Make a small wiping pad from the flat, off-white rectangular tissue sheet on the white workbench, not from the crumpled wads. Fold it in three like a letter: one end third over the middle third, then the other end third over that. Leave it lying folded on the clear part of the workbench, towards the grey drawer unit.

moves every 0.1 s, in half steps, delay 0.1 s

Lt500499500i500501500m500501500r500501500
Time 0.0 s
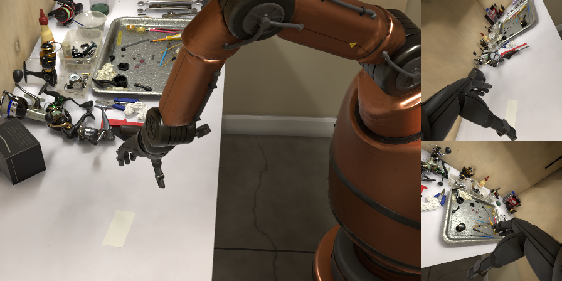C541 R504704597501600499432501574081t513490603i518589604m503590605r489590602e573607552 L469718478501600499568499426081t513510603i518411604m503411605r489410602e516604446

L498500500500492500500t500489501i500512501m500512500r500512500
L494502503500480500500i500514501
L493504505500472500500t500486501i500513501m500512500r500512500e488490542
L491506505500466502500t500488500i500511500m500512500r500512500e479486576
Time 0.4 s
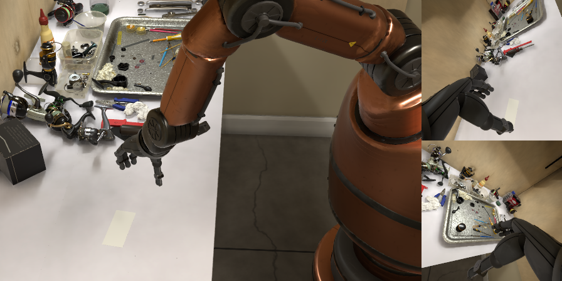C541 R504704597501600499432501574081t513490603i518589604m503590605r489590602e573608552 L468719479501600500574499433066t513501604i518423605m503421605r490421602e515603447

L487508506500458502500t500488500i500511500m500512500r500512500e478490594
L484510504500454502500t500489500i500510500m500512500r500512500e480498596
R502498500 L486516504498450500500t500489500i500512500m500512500r500512500e482506596
L484518504498446502500t500490500i500512500m500512500r500512500e483514600
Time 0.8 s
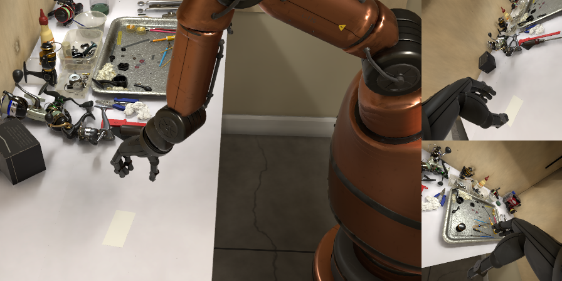C541 R504704597501600499432501574081t513490603i518589604m503590605r489590602e573608552 L465721480500600500591500459039t513487605i518436606m503435605r490435602e511602465

L485524506498446502500t500490500i500507500m500505500r500505500e487524611
L487528506500446500500t500497500i500504500m500506500r500505500e495542653
R500500500 L487530508500446500500t500496500m500503500e514568694
L483530511500442502500t500495498i500505498m500503499e535590703
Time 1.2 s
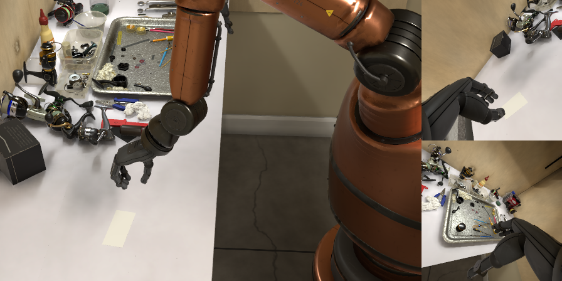C541 R504704597501600499432501574081t513490603i518589604m503590605r489590602e573607552 L462727481500600499600500498021t513478605i518445606m503444606r489444602e508607490

L481534511498438502500t500498500i500501500m500501500e546602669
L479538509498438502500t500499500e543596619
L483544507500438502500e532580574
L485546506500438500500e514564536
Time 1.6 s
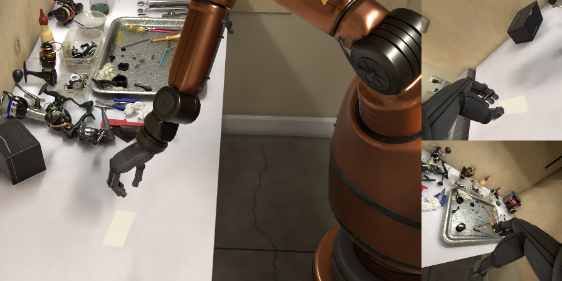C541 R504704597501600499432501574081t513490603i518589604m503590605r489590602e573607551 L458734483499600499591502542016t513475604i518447606m503446605r490446602e516626524

L485546506498438500500
L484546504498442500500
L487546506500446500500
L484544504500448502500
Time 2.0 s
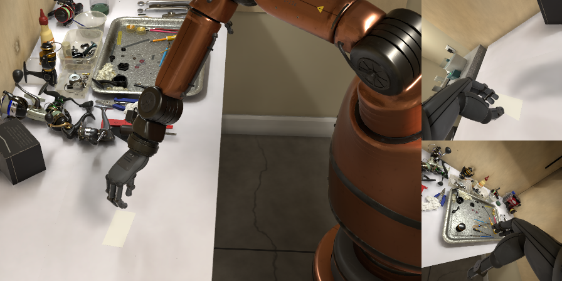C541 R504704597501600499432501574081t513490603i518589604m503590605r489590602e573607551 L454744484499600498564502577016t513475604i518446606m503446606r490446602e516638528

L486542504500452502500
L488538504500456500500e472536462
L488534504500462500500e471536456
L490530503500468500500e476536459
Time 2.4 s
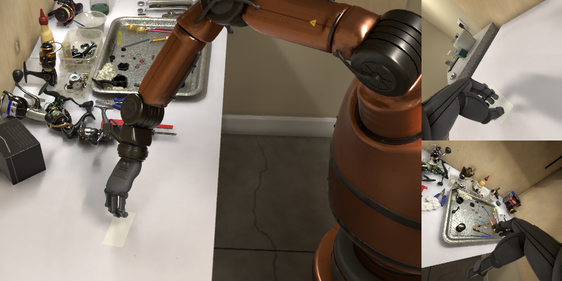C541 R504704597501600499432501574081t513490603i518589604m503590605r489590602e573608552 L452753485499600497533503594016t513475604i518446606m503446606r490446602e511646521

L492522501500476500500e483534470
L498512500500486500500e489520481
hold
hold
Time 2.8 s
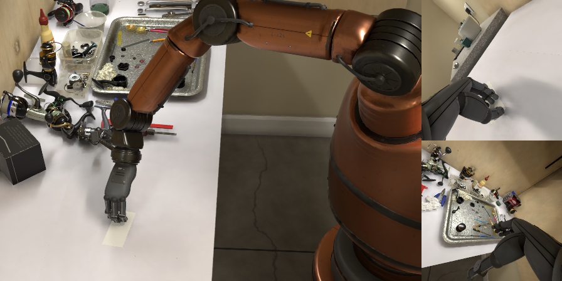C541 R504704597501600499432501574081t513490603i518589604m503590605r489590602e573607551 L450757486499600497519503598016t513475604i518446606m503446606r490446602e507653515

hold
hold
L504496489502500500500
L511494480506500499500
L515496477
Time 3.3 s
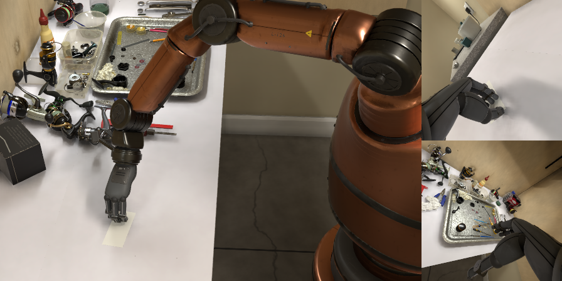C541 R504704597501600499432501574081t513490603i518589604m503590605r489590602e573607551 L451756485500600497519503598016t513475604i518446606m503446606r490446602e507652514

L515500481e492484487
L510502488e494490489
Le500498498
L500498500
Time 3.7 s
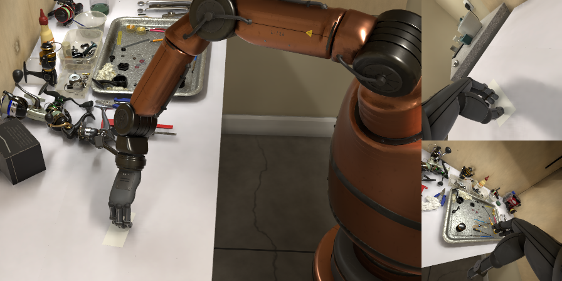C541 R504704597501600499432501574081t513490603i518589604m503590605r489590602e573608552 L454756481500600499519501598016t513475604i518446606m503446606r490446602e505648512

hold
hold
L502504500502502500500
L502508502
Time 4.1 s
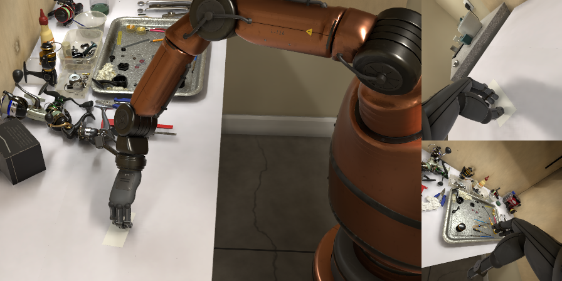C541 R504704597501600499432501574081t513490603i518589604m503590605r489590602e573607551 L454756481500600499519501598016t513475604i518446606m503446606r490446602e506648512

L502508502e494502489
L502498500e498498498
Li500500499e503500508
L500500500
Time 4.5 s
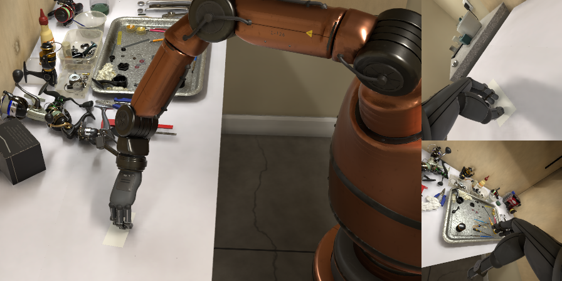C541 R504704597501600499432501574081t513490603i518589604m503590605r489590602e573608552 L454757481500600500520500598016t513475604i518447606m503446605r490446602e505648512

hold
Li500499500
hold
L500500502
L502502502
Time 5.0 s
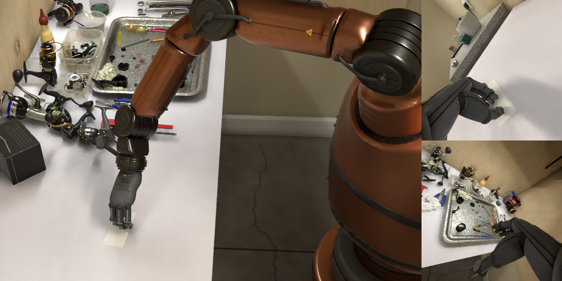C541 R504704597501600499432501574081t513490603i518589604m503590605r489590602e573607551 L454757481500600500520500598016t513475604i518446605m503447605r490446602e506648512

hold
L500504500m500499500
hold
hold
hold
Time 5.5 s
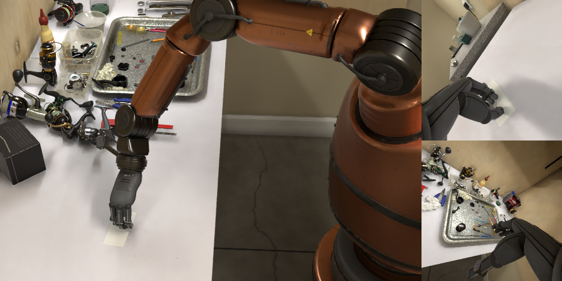C541 R504704597501600499432501574081t513490603i518589604m503590605r489590602e573607551 L454757481500600500520500598016t512475604i518446605m503446605r490446602e506648512

L502504500502500500500
L500504498506500499500
hold
Li500500501
L502504502
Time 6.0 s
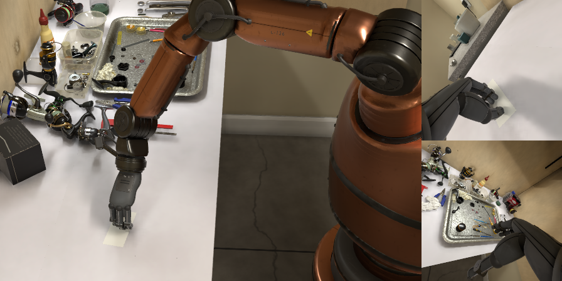C541 R504704597501600499432501574081t513490603i518589604m503590605r489590602e573607551 L454757481500600503519497598016t513475604i518447605m503447605r490446602e505648511

hold
hold
L500496502500502498500
L501492504500504498500
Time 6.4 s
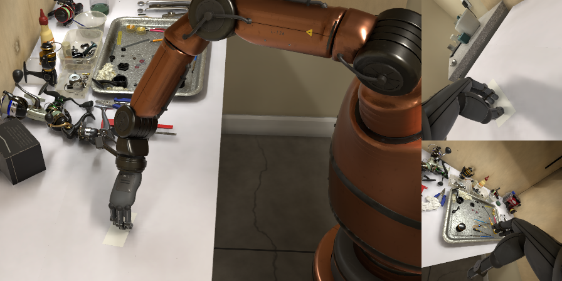C541 R504704597501600499432501574081t513490603i518589604m503590605r489590602e573607551 L454757481500600502520498598016t513475604i518447605m503446605r490446602e505647511

L501492508e498490498
L502496510500502500500e497492496
L501498506e497496496
L501502504e495500495
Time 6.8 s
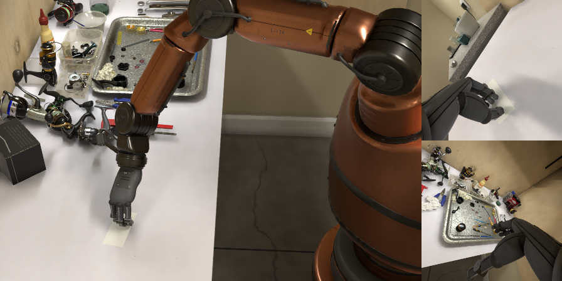C541 R504704597501600499432501574081t513490603i518589604m503590605r489590602e573607551 L454755483501600502522498598016t513475604i518446606m503446605r490446602e505646511

Le495502493
L500504500
hold
hold
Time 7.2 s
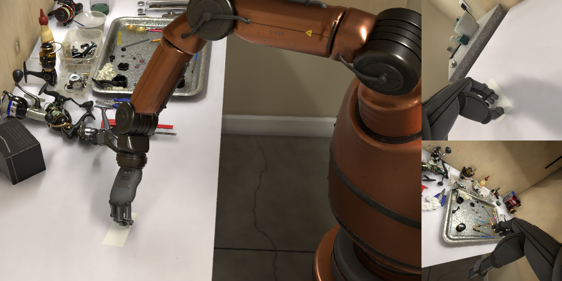C541 R504704597501600499432501574081t513490603i518589604m503590605r489590602e573607551 L454756483501600502522498598016t513475604i518446606m503446605r490446602e504646510

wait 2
L502502500
L502504500
L500506500
hold
Li500499500
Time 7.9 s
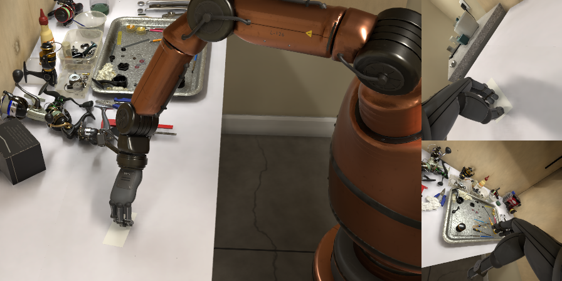C541 R504704597501600499432501574081t513490603i518589604m503590605r489590602e573607551 L454757483501600502522498598016t513475604i518447605m503446605r490446602e504647510

hold
Lm500501500
hold
L502506502498500500500
L502506502496500501500
L502506502496500501500
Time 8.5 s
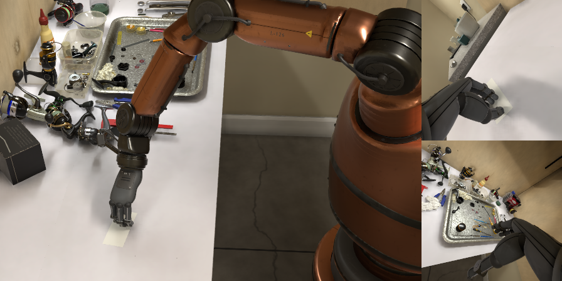C541 R504704597501600499432501574081t513490603i518589604m503590605r489590602e573607551 L454757483500600501522499598015t513475604i517447605m503447605r490446602e505647510

Li501498500
Lm500499500
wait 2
Lm500500501
Li499500501
hold
Lt500497500i499504500m500504500r500505500
L502506498502500498500i500502500m500501500r500507500
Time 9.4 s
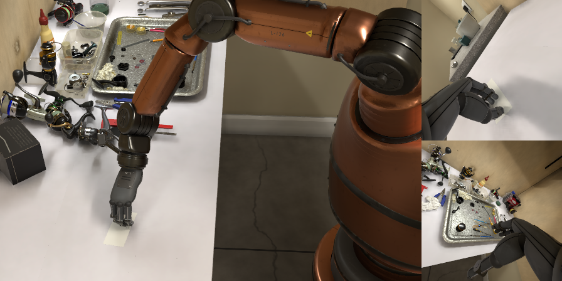C541 R504704597501600499432501574081t513490603i518589604m503590605r489590602e573607551 L454757483500600499522501598016t512475604i518446606m503447605r490446602e505648511

L501506494504502497500t501493498i500504498m500502499
L501506492t501493498i500504499m500502499r500504500e491498483
L501506492e494500485
Lr500502500e497500490
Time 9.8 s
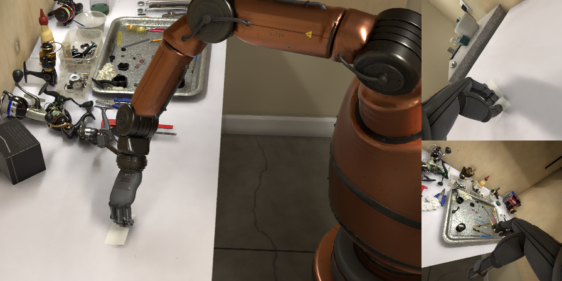C541 R504704597501600499432501574081t513490603i518589604m503590605r489590602e573608552 L454757482501600501522499597006t513469603i517451604m504451604r489452602e504647509

hold
hold
hold
L503504504500500500500
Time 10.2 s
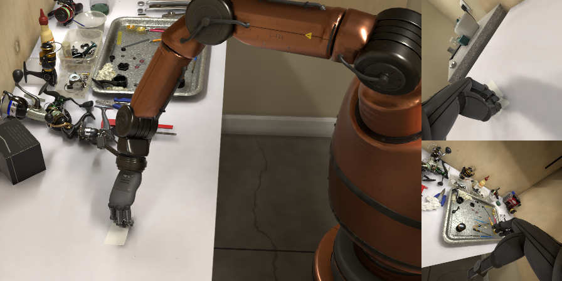C541 R504704597501600499432501574081t513490603i518589604m503590605r489590602e573607551 L454757481501600501522499597001t513466602i517453604m504452604r489454602e504647508

L503504506t500501501i500498501m500499501r500498500
L503504508t499505502i500496501m500497501r500495500e498504498
L503504510500500500500t499508502i500495501m500496501r500493500e497500492
Li500495501m500496501r500494500
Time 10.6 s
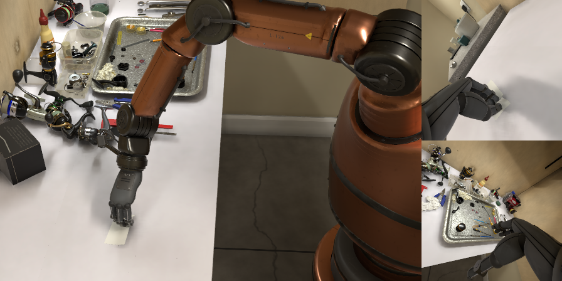C541 R504704597501600499432501574081t513490603i518589604m503590605r489590602e573607551 L454757482500600500522500598006t513469604i517451605m504450604r489451602e504647508

Lt500506501m500497501
Li501497501m500497501
Lt500504501
Li501497501
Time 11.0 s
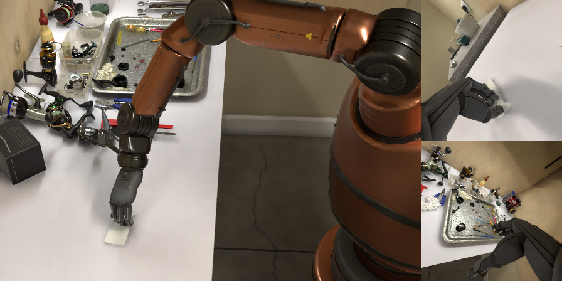C541 R504704597501600499432501574081t513490603i518589604m503590605r489590602e573607552 L454757483500600500522500598013t513473604i518448605m504448605r489447602e503646508

Lt500504501
Li500497501
Lt500504500
Li500496500
Lt500503500
L502498500
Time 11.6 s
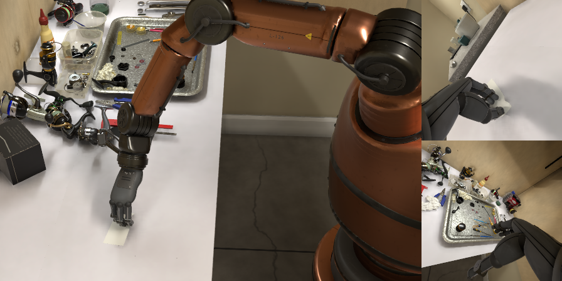C541 R504704597501600499432501574081t513490603i518589604m503590605r489590602e573607551 L454757483500600500522500598016t513476605i518448605m504447605r489446602e503646508

L502488500t500501500r500502500
L502482502t501492498i500505499m500502499r500505500
L501482508t502483495i499510497m500505498
L504488514t500499500i500502500m500501500r500498500
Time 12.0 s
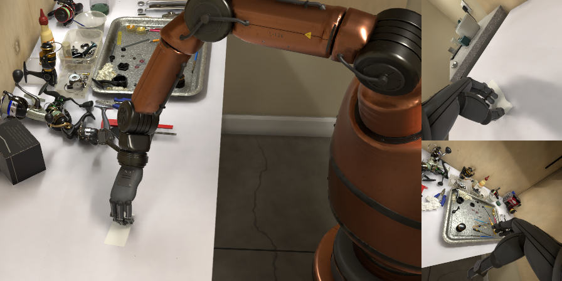C541 R504704597501600499432501574081t513490603i518589604m503590605r489590602e573607551 L454755483500600501522499597018t513476604i518445605m504446605r489448602e503644508

L504494516t500498500i500501500m500501500r500501500
L504496512t499508503i500496502m500498501r500496500
L501498506
hold
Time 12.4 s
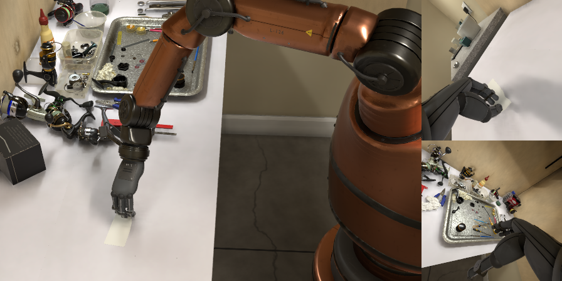C541 R504704597501600499432501574081t513490603i518589604m503590605r489590602e573607551 L455753486500600500522500597009t513470603i518449605m503448605r489449603e504642509

hold
L503500508t500501500
L504502514502500500500
L502506514
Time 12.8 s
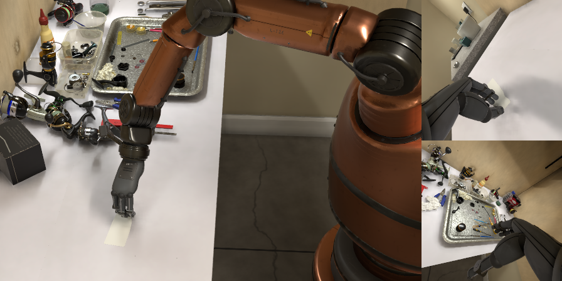C541 R504704597501600499432501574081t513490603i518589604m503590605r489590602e573607551 L455753487500600500522500597014t513474605i517447606m503447605r489446602e504642509

L501508508
L502510502
L500510500
L500508500
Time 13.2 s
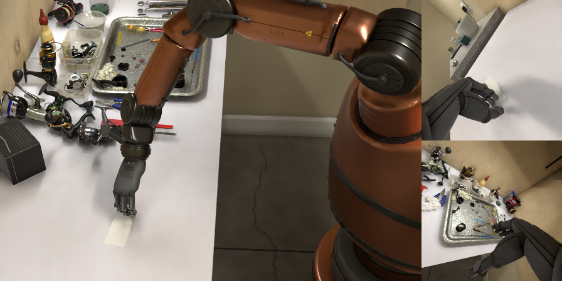C541 R504704597501600499432501574081t513490603i518589604m503590605r489590602e573607551 L455755489500600501522499597015t513474605i517447606m503447605r489446602e504644510

L500506500
L500504500
L500504500
hold
